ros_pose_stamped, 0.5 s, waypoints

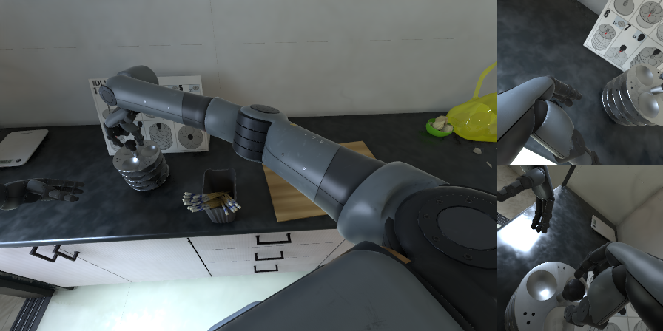R 715 92 197, 0 0 -100, 50 86 0, 28, tips 17 16 123, 26 76 125, 6 44 75, -13 40 67. L 625 273 149, -22 -79 -57, -81 -18 56, 96, tips 17 13 122, 29 -106 123, 6 -107 125, -18 -107 121. Camera 119 -34 657, 57 -28 -77, -44 -90 0
right_pose: {position: {x: 0.7152, y: 0.0921, z: 0.1966}, orientation: {x: 0.260, y: 0.965, z: -0.001, w: 0.002}}
right_gripper: {position: 0.0279}
right_thumb: {thumb_x: 0.0166, thumb_y: 0.0157, thumb_z: 0.1235}
right_index: {index_x: 0.0262, index_y: 0.0764, index_z: 0.1248}
right_middle: {middle_x: 0.0056, middle_y: 0.0437, middle_z: 0.0750}
right_ring: {ring_x: -0.0131, ring_y: 0.0402, ring_z: 0.0666}
left_pose: {position: {x: 0.6248, y: 0.2730, z: 0.1493}, orientation: {x: 0.759, y: -0.458, z: 0.124, w: 0.445}}
left_gripper: {position: 0.0960}
left_thumb: {thumb_x: 0.0169, thumb_y: 0.0126, thumb_z: 0.1220}
left_index: {index_x: 0.0291, index_y: -0.1060, index_z: 0.1235}
left_middle: {middle_x: 0.0056, middle_y: -0.1069, middle_z: 0.1246}
left_ring: {ring_x: -0.0180, ring_y: -0.1070, ring_z: 0.1210}

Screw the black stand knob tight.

right_pose: {position: {x: 0.7152, y: 0.0922, z: 0.1964}, orientation: {x: 0.261, y: 0.965, z: -0.001, w: 0.002}}
right_gripper: {position: 0.0153}
right_thumb: {thumb_x: 0.0166, thumb_y: 0.0245, thumb_z: 0.1235}
right_index: {index_x: 0.0248, index_y: 0.0672, index_z: 0.1248}
right_middle: {middle_x: 0.0056, middle_y: 0.0437, middle_z: 0.0751}
right_ring: {ring_x: -0.0132, ring_y: 0.0405, ring_z: 0.0668}
left_pose: {position: {x: 0.6249, y: 0.2730, z: 0.1492}, orientation: {x: 0.759, y: -0.458, z: 0.124, w: 0.445}}
